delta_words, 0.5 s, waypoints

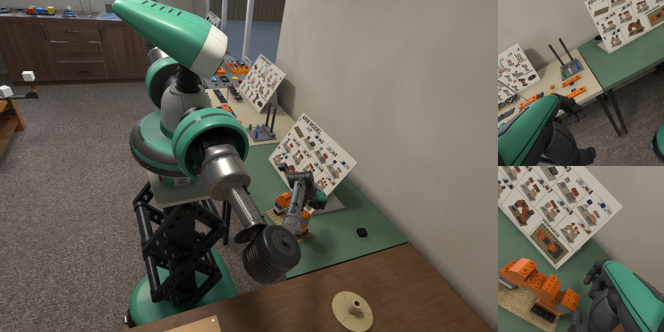R 296 735 737, 0 100 0, 81 0 59, 30, tips 16 16 107, 16 77 107, 6 44 74, -10 40 66, -22 39 59. L -265 741 1298, 10 98 -14, -91 3 -41, 50, tips 15 -14 124, 24 -79 125, 7 -79 125, -10 -40 66, -21 -39 59. Base. Camera 884, 7 60 79, 99 -11 0

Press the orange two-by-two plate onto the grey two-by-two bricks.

R right 0 tipaway 0 close 4t546536496i502540505m498531542r499513533l499504517 L right 0 open 1t500500500r500500499l500500500 B500500500
